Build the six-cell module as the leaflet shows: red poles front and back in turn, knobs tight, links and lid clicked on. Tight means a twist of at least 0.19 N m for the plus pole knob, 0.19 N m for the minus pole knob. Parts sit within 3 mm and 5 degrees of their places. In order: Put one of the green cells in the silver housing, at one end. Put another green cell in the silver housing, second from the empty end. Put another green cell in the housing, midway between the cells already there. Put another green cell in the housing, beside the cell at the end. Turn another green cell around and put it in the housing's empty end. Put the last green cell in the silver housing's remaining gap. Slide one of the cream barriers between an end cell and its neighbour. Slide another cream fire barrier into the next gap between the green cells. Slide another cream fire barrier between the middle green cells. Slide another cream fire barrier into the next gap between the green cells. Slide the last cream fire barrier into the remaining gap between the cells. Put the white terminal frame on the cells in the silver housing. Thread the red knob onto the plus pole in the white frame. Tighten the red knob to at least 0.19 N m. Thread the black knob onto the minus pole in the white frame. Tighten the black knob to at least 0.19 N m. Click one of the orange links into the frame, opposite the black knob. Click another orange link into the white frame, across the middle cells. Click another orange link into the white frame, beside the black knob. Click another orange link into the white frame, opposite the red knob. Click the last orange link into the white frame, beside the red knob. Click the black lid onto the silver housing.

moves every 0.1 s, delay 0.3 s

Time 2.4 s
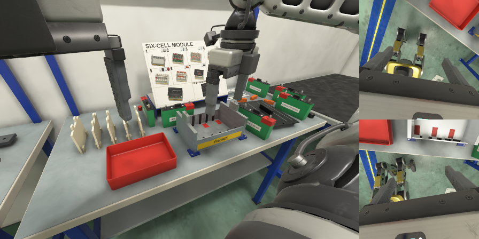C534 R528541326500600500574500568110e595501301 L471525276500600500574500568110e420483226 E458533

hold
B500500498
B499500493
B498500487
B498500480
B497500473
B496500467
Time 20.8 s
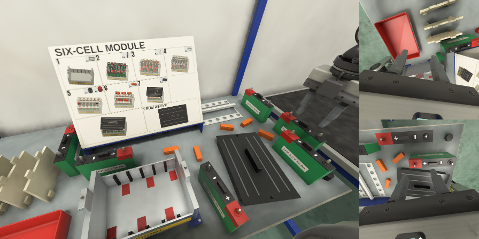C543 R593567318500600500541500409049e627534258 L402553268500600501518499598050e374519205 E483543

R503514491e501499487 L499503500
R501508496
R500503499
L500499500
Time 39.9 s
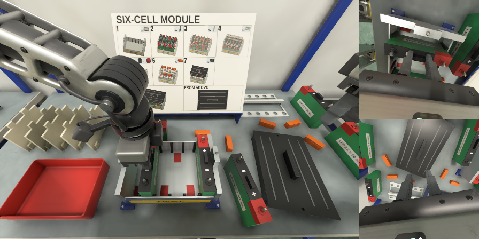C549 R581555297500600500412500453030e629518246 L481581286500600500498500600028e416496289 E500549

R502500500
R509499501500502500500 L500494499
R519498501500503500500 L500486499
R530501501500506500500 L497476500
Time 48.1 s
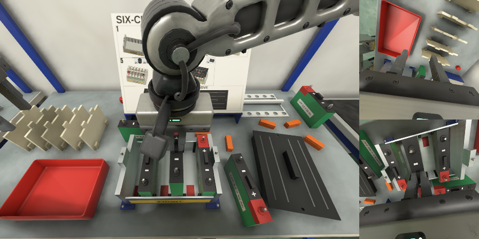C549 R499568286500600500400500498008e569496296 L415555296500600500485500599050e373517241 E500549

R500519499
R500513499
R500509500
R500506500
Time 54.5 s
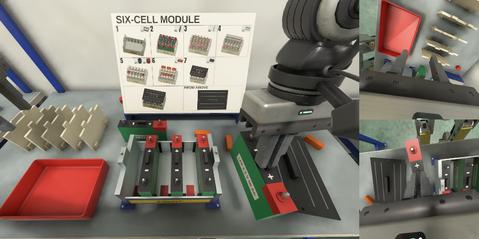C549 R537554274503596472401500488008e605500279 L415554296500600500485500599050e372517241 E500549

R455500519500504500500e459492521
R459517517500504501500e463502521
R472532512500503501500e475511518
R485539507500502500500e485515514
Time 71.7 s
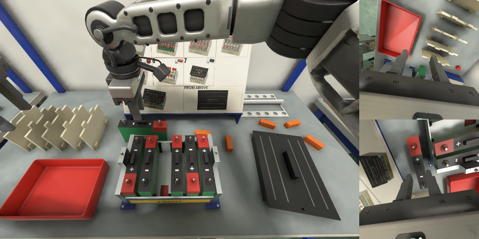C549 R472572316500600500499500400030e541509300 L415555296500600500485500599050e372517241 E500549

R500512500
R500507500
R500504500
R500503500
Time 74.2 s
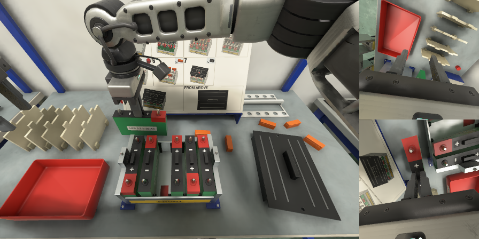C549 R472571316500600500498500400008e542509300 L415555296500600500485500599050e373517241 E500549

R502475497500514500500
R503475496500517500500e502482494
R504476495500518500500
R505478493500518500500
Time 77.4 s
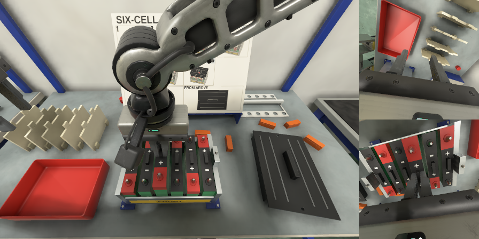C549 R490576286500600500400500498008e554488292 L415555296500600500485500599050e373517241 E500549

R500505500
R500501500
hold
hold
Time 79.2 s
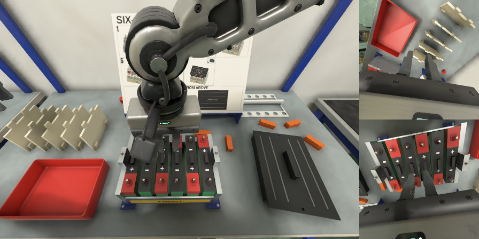C549 R497567287500600500401500489020e564485290 L408549302500600500463500593028e373516242 E500549

R545490505500482499500 L483506512501483501500
R544490506500482500500 L485506512501482500500
R544490505500483500500 L485507512500482500500
R544491505500483499500 L485507512500483500500
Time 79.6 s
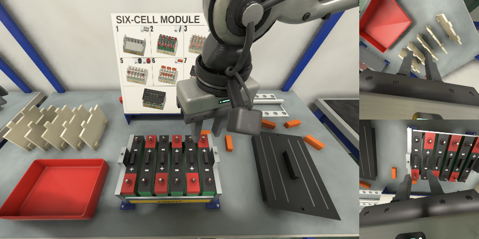C549 R519559290499600500408499462036e592488282 L399551308500600500437500578028e373516244 E500549

R543491505500482499500e534516473 L485506512500483500500
R544490505500482499500e532516470 L484506512500482501500
R546489505500483499500 L484507512500482501500
R547489506500483499500 L484507512501483500500e502496505
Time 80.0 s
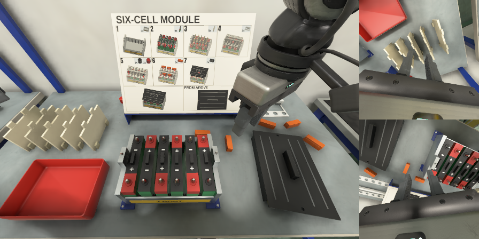C549 R539555292499600500421499439036e610496270 L392554314501600500418501558028e374515246 E500549

R548490506500483499500 L484508512501483500500e503494507
R550491506500484499500 L483509513500482501500
R547497506500487499500 L482511514500482501500
R541506506500491499500 L482514514501483500500
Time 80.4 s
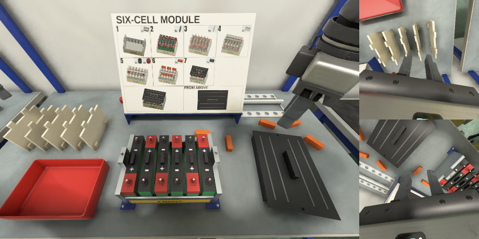C549 R559550294499600500440500420036e622505257 L385558319500600500406500534028e375513249 E500549

R529513504500494499500 L483518513501485500500
R516516502 L485521511500489500500
R506514502 L489521508500493500500
L494518505
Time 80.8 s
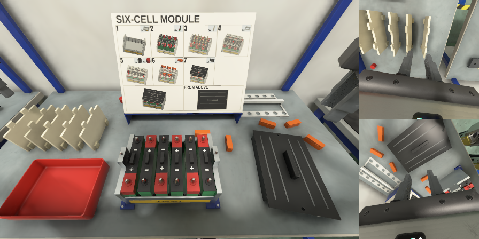C549 R576549296500600500454500411036e627513248 L378562324500600500401500510028e376513252 E500549

R500501500 L498512502
L499505500
L500501500
hold
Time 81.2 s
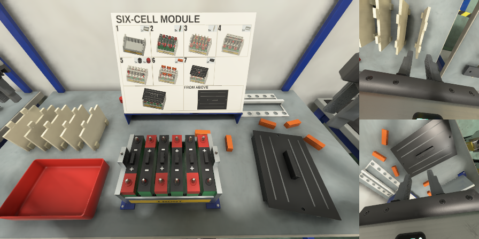C549 R581554297500600500457500410036e629517246 L373571328500600500400500498028e377514256 E500549

hold
L500509500
L501518499
L501521499
L500518500
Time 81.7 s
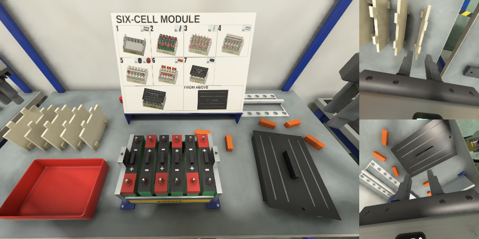C549 R581554297500600500456500410036e628516246 L373572328500600500400500498028e377515256 E500549

L500513500
L500508500
L500504500
L500502500
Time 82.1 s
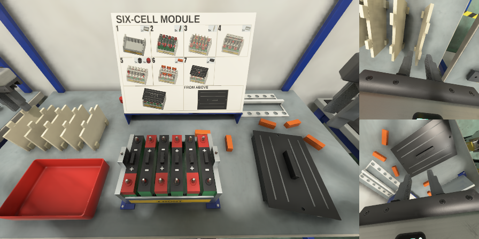C549 R581554297500600500456500410036e628516246 L373581328500600500400500498028e377517256 E500549

hold
hold
L500500500500500500472
hold
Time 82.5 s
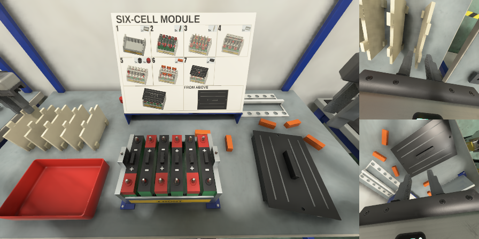C549 R581554297500600500456500410036e628516246 L373583328500600500400500498028e377518257 E500549

hold
hold
L500499500
L500492500
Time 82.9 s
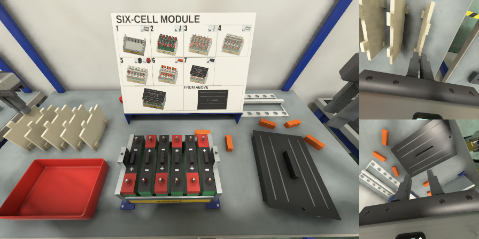C549 R581554297500600500456500410036e628516246 L373583328500600500400500498005e377518257 E500549

L500484500
L500478500
L501473499
L505465498
L511460496
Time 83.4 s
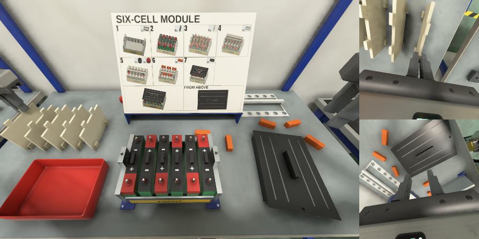C549 R581554297500600500456500410036e628516246 L373579328500600500400500498005e377517256 E500549

L521458494
L529460490
L537466487
L542473485e501489496
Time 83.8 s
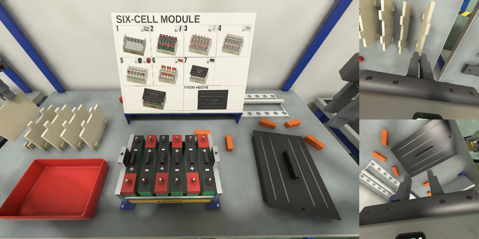C549 R581554297500600500456500410036e628516246 L376565327500600500400500498005e377514255 E500549

L546479485
L548485484
L550490483
L550493483
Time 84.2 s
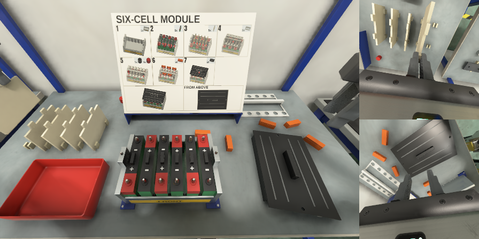C549 R581554297500600500456500410036e629516246 L394548321500600500400500498005e377509252 E500549

L551495483
L552497483e509485510
L552499482e511483511
L551500482e513483514
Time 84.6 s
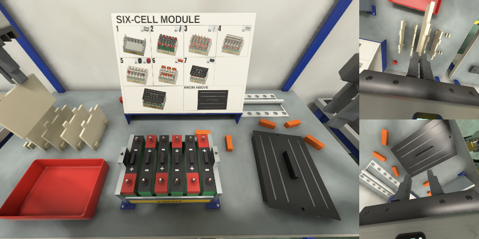C549 R581555297500600500456500410036e628517246 L415544313500600500400500498005e379505254 E500549

L551501483e516482517
L552501483e520480519
L552501483e524480520
L552501483e528479521
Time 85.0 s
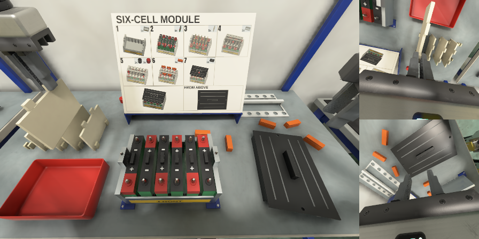C549 R581555297500600500456500410036e629517246 L438543306499600500400499498005e385498260 E500549

L551503483
R500500500 L549507484
L540515486
L530520490
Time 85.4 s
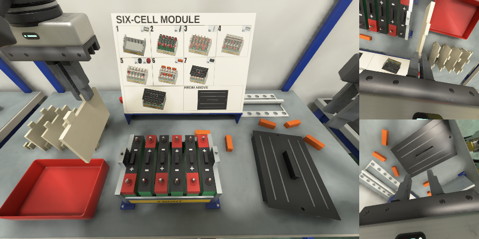C549 R581555297500600500456500410036e628517246 L460544298499600500400499498005e397488269 E500549

L518519495
L508515498
L502508499
L500503499
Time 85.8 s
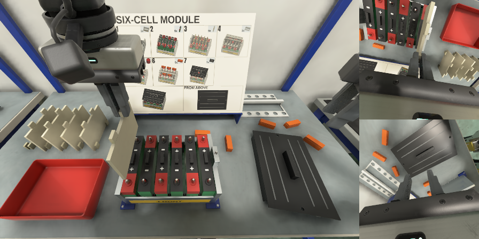C549 R581555297500600500456500410036e628517246 L475549293500600500400500498005e405486276 E500549

hold
hold
L500504501
L500509501
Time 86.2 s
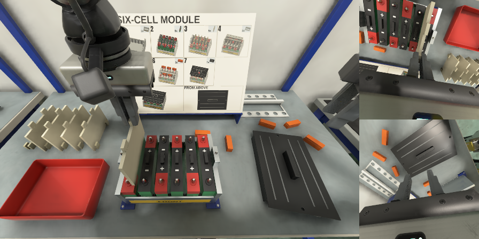C549 R581555297500600500456500410036e629517246 L477554293500600500400500498005e407486278 E500549

L500512500
L500512500e503501502
L500513500
L500513500
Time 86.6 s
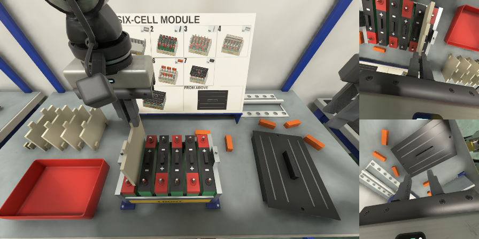C549 R581555297500600500456500410036e629517246 L477556293500600500400500498005e407488279 E500549

L500517500
L500521500
L500525500
L500526500
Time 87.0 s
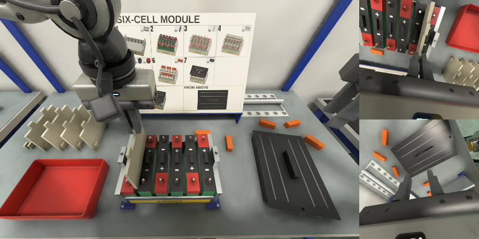C549 R581555297500600500456500410036e629517246 L477562293500600500400500498005e408489281 E500549

L500526500
L500524500
L500518500
L500512500
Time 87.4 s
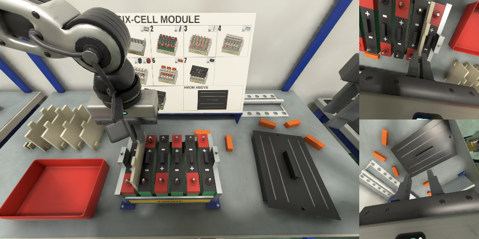C549 R581555297500600500456500410036e628517246 L477573293500600500400500498005e410493285 E500549

L500508500
L500506500
hold
hold
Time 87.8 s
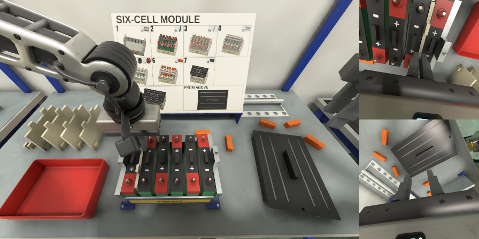C549 R581555297500600500456500410036e628517246 L477581293500600500400500498005e411496287 E500549

L499501500500500500513
hold
L500501500
hold
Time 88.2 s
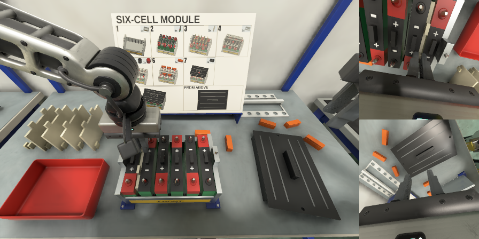C549 R581555297500600500456500410036e628517246 L477582293500600500400500498005e411497287 E500549

L500500500
L500493500e501493497
L499485500
L495476501
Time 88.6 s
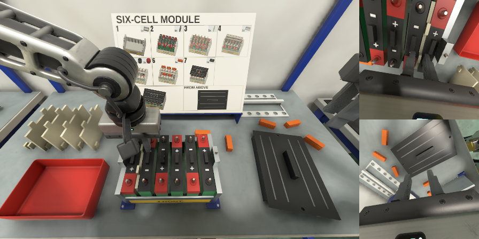C549 R581555297500600500456500410036e628517246 L477582293500600500400500498018e411497287 E500549

L488470504
L475472509
L462479513500500501510
L454487516
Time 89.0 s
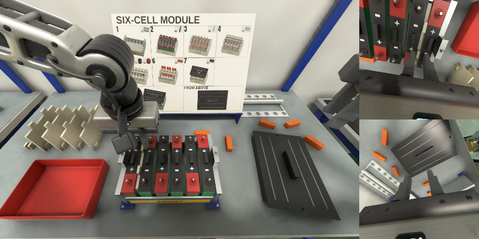C549 R581555297500600500456500410036e628517246 L475574293500600500400500498018e407493282 E500549

L452493517
L451496517
L451497517e474516472
L451497517e479514474
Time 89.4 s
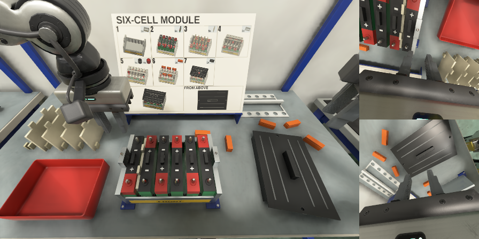C549 R581555297500600500456500410036e629517246 L461566299500600500400500498028e395495273 E500549

L451497517e482515477
L451500517e485515480
L453504517
L461511514
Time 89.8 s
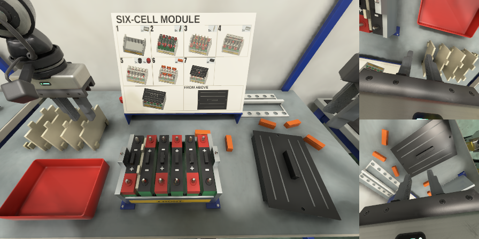C549 R581555297500600500456500410036e629517246 L439564306500600500400500498028e383503261 E500549

L471518510e493518494
L483518506e496514498
L493515503500500500500e499506500
L499508501
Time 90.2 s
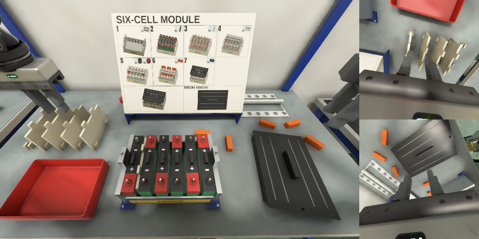C549 R581555297500600500456500410036e629517246 L418567313500600500400500498028e377512253 E500549

L500503500
hold
hold
L501509500
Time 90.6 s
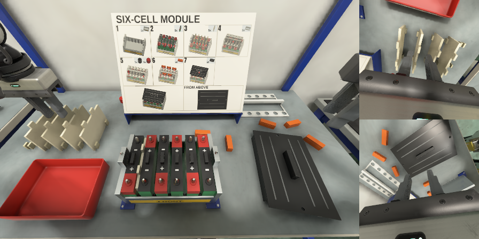C549 R581555297500600500456500410036e628517246 L415572314500600500400500498028e376513253 E500549

L501518500
L500521499
L500518499e498509500
L500512500
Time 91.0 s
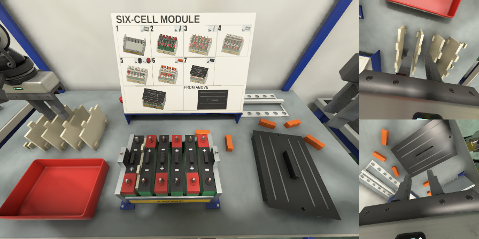C549 R581554297500600500456500410036e628517246 L415576314500600500400500499028e376514253 E500549

L500507500
L500504500
L500503500
hold
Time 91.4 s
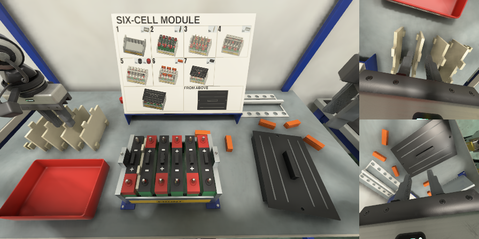C549 R581555297500600500456500410036e629517246 L415582314500600500400500498028e376517254 E500549

hold
L500500500500500500472
hold
hold
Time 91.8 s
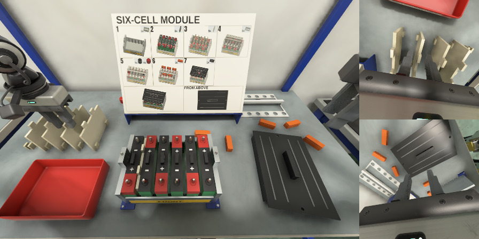C549 R581555297500600500456500410036e629517246 L415583314500600500400500498028e376517254 E500549

hold
L500498500
L500492500
L500485501
L500479500
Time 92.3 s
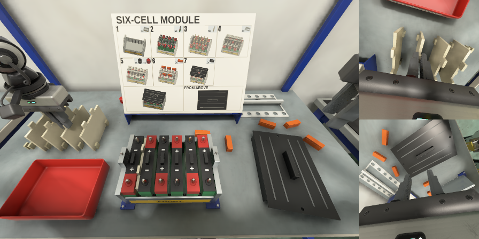C549 R581555297500600500456500410036e628517246 L415583314500600500400500498005e376517254 E500549

L500475499
L503467498
L507460497
L514457494
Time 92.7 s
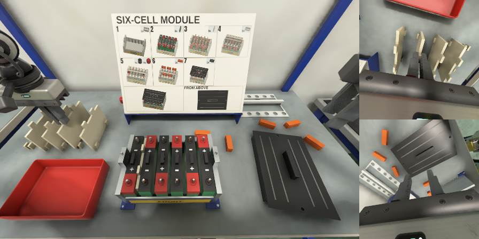C549 R581555297500600500456500410036e629517246 L415576314500600500400500498005e376516253 E500549

L521458490
L530462485e508479506
L536469482
L540477480
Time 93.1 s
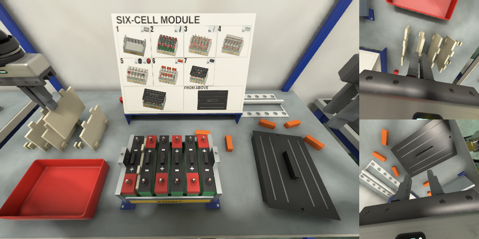C549 R581555297500600500456500410036e629517246 L418561312500600500400500498005e377512253 E500549

L543484479
L545491478
L547495477
L547498477e522476516
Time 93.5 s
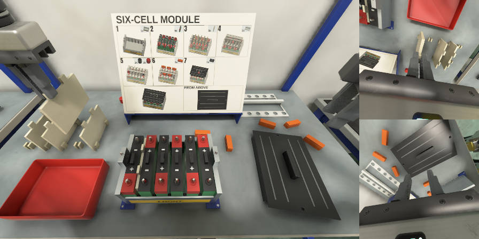C549 R581555297500600500456500410036e628517246 L436546303500600500400500498005e382501258 E500549

L547499477
L547500477
L547501478
L546504478
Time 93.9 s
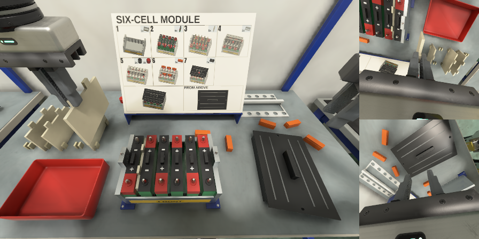C549 R581555297500600500456500410036e629517246 L453544295499600500400499499005e389494264 E500549

L544508479e538479516
L536515483
L526519488
L514519493
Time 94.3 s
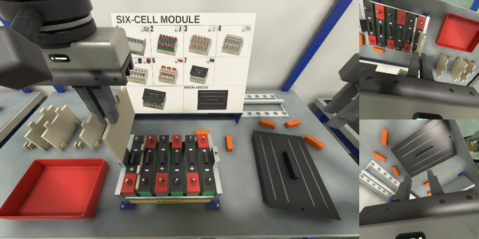C549 R581555297500600500456500410036e628516246 L476545283499600500400499498005e408482274 E500549

L506515497
L502508499
hold
hold
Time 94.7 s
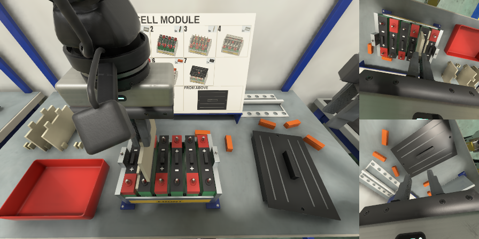C549 R581555297500600500456500410036e628517246 L485552279500600500400500498005e415480278 E500549

hold
L500504501
L500509500
L500512500
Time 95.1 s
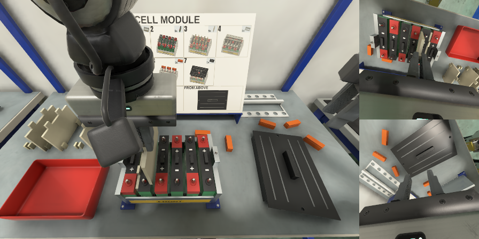C549 R581555297500600500456500410036e628517246 L486554279500600500400500498005e416481279 E500549

L500512500
L499512500
L499514500
L500517500
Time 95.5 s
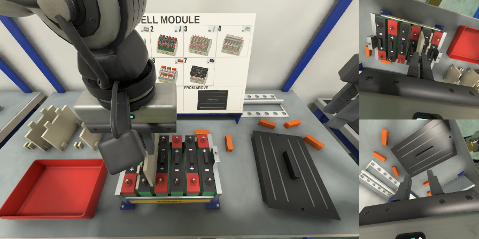C549 R581555297500600500456500410036e628517246 L486558279500600500400500498005e417482280 E500549

L501521500
L500525500
L500527500
L500526500
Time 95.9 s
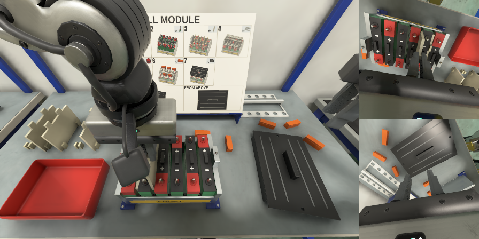C549 R581555297500600500456500410036e628517246 L486566279500600500400500499005e419485284 E500549

L500523500e510505507
L500517500
L500511500
L500508500
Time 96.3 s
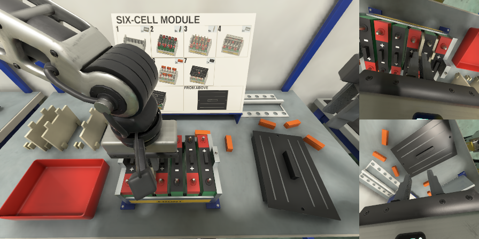C549 R581555297500600500456500410036e629517246 L486578279500600499400500498005e423488288 E500549

L500506500
L500503500
hold
hold
